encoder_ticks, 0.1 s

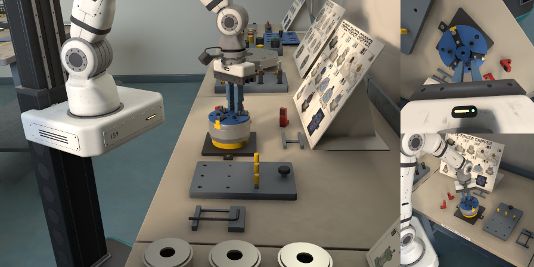R joints -18 19 125 0 36 126, 457 132 101, 1 0 -100, -95 31 -1, 16. Torso joints 524. Base. Camera 981 -771 468, -53 75 -39, 83 56 -5
1839,2265,3466,2049,2455,3483,16,524,0,0,2048

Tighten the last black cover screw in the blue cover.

1839,2265,3466,2048,2454,3483,23,524,0,0,2048
